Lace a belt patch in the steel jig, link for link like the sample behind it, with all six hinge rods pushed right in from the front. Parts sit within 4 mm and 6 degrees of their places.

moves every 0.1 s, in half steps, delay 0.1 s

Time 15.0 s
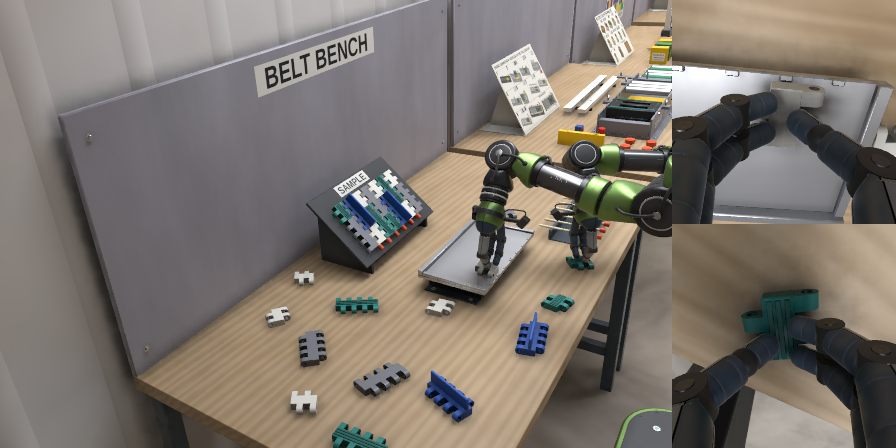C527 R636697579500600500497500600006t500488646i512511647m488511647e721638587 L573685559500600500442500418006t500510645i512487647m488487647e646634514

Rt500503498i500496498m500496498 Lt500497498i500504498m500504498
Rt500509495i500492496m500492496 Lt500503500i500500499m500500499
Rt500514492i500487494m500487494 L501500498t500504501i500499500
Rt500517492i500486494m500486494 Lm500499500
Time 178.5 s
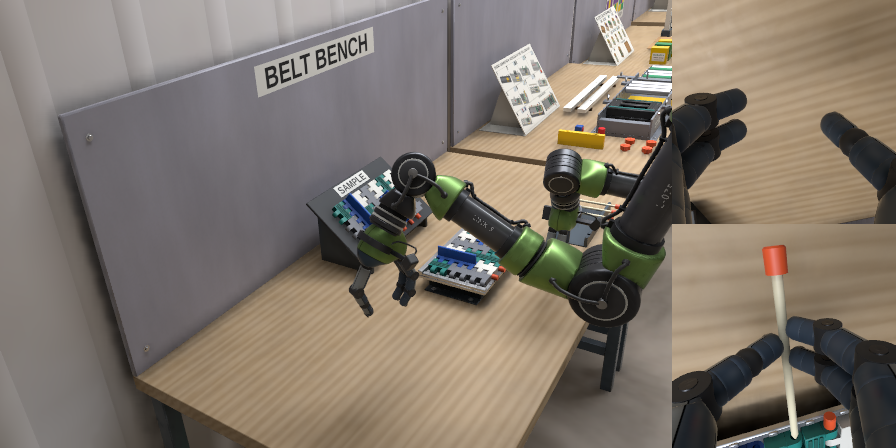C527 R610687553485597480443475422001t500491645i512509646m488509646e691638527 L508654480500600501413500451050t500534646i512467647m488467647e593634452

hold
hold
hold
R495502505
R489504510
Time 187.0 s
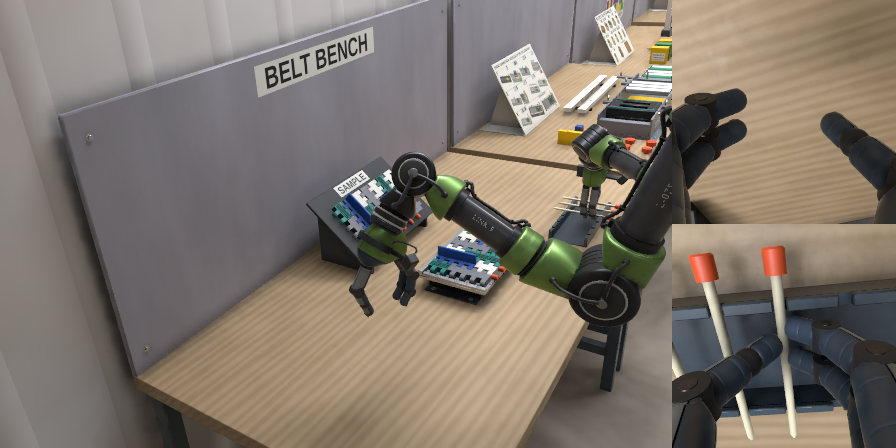C527 R660695633500600500442500418001t500491645i512509647m488509646e678638536 L508654480500600501413500451050t500534646i512467647m488467647e593634452

R501492498
R499480496
R494456484498500501500
R486432465
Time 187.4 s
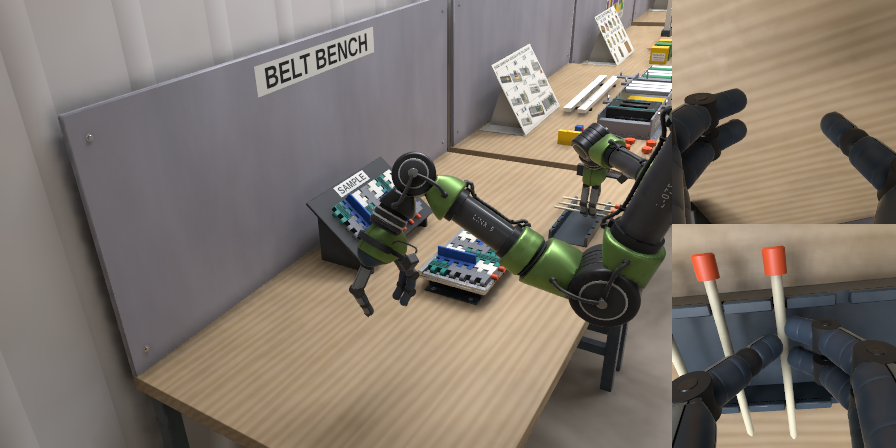C527 R660694633500600500442500418001t500491645i512509647m488509646e678638536 L508654480500600501413500451050t500534646i512467647m488467647e593634452

R470418432495500505500
R454418401492500506500
R438436374490500508500
R429458361487500509500
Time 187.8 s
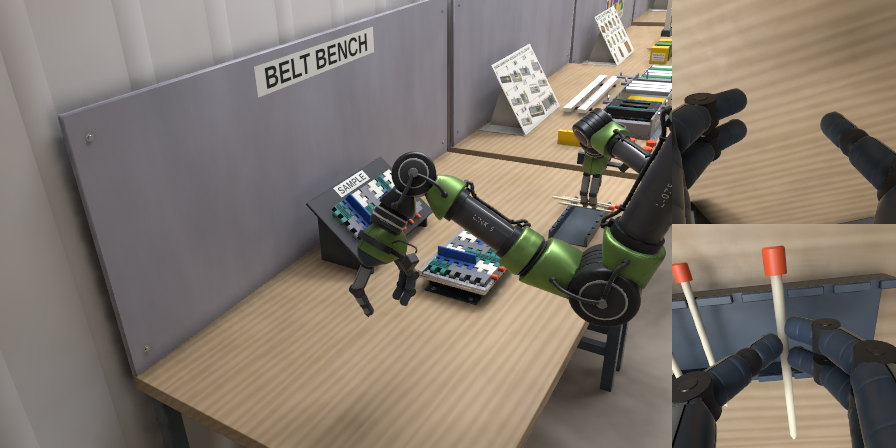C527 R656683624498600498442498418001t500491645i512509647m488509646e679638531 L508654480500600500413500451050t500534646i512467647m488467647e593634452

R422478357485500509500
R417492358485500509500
R413498359485500509500
R411500359485500510500
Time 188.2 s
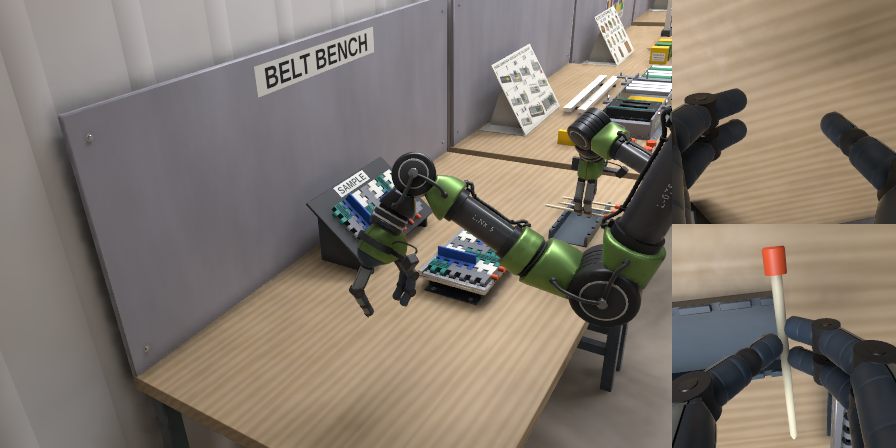C527 R642678599494599492442490419001t500491645i512509647m488509646e685638523 L508654480500600501413500451050t500534646i512467647m488467647e593634452

R408500360485500510500
R410502363487500511500
R412510369487500509500
R418522379487502509500
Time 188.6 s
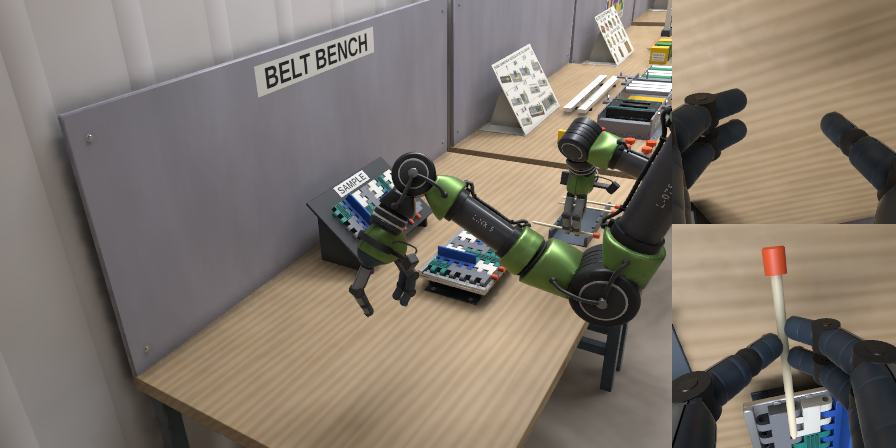C527 R627678577489598485443481420001t500491645i512509647m488509646e691637521 L508654480500600501413500451050t500534646i512467647m488467647e593634452

R436542405488502507500
R456558433
R475558462
R489546480
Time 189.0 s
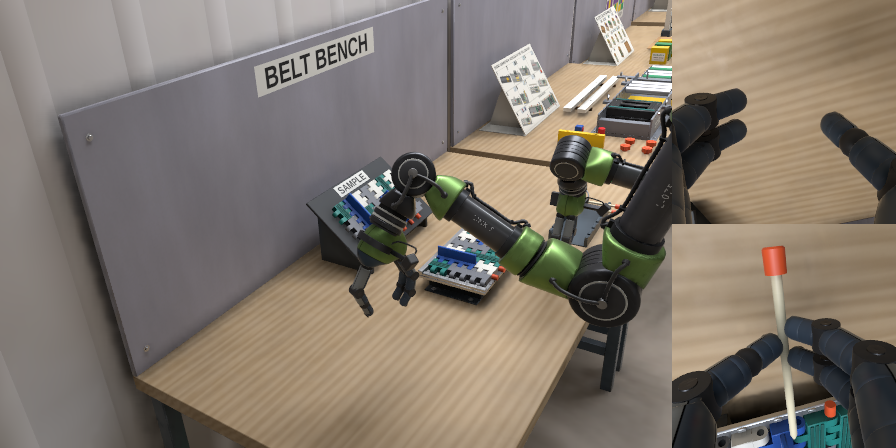C527 R616685562486597480443476421001t500491645i512509647m488509646e693637524 L508654480500600501413500451050t500534646i512467647m488467647e593634452

R498526493
hold
hold
hold
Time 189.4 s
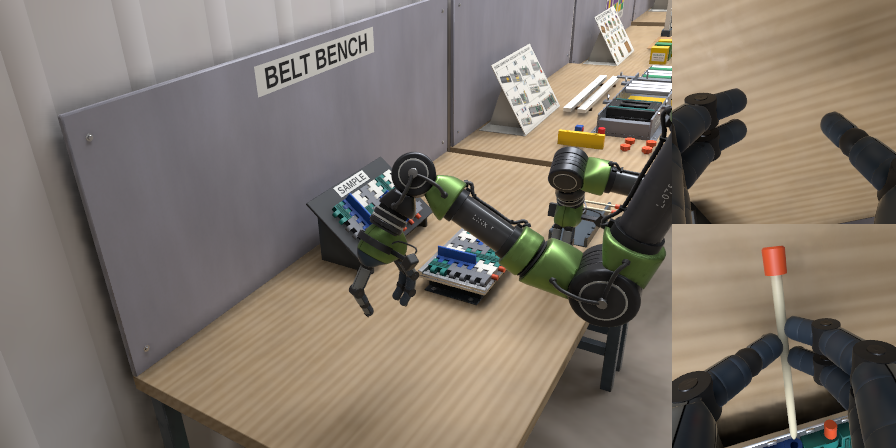C527 R615689560485597479443475422001t500491645i512509647m488509646e693637524 L508654480500600501413500451050t500534646i512467647m488467647e593634452

hold
R495502505
R487502509
R482502512
R482500514
